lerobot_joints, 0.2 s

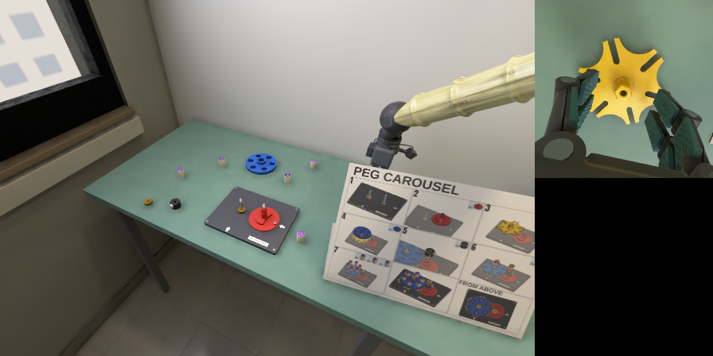R joints 136 38 17 100 126 51 -30, 746 -395 59, 0 -1 -100, -82 57 0, 70. Torso joints 576. Base. Head -3 41. Camera 135 -5 613, 76 -4 -65, -5 -100 0
{"j1.pos": 135.8, "j2.pos": 37.8, "j3.pos": 16.6, "j4.pos": 100.2, "j5.pos": 126.4, "j6.pos": 51.0, "j7.pos": -29.8, "grip.pos": 63, "t1.pos": 575.6, "forward.pos": 0.0, "left.pos": 0.0, "turn_left.pos": 0.0, "pan.pos": -3.1, "tilt.pos": 40.5}

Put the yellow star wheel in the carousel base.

{"j1.pos": 134.3, "j2.pos": 37.8, "j3.pos": 16.8, "j4.pos": 100.0, "j5.pos": 125.7, "j6.pos": 50.0, "j7.pos": -29.9, "grip.pos": 41, "t1.pos": 575.6, "forward.pos": 0.1, "left.pos": 0.0, "turn_left.pos": 0.0, "pan.pos": -3.1, "tilt.pos": 40.5}
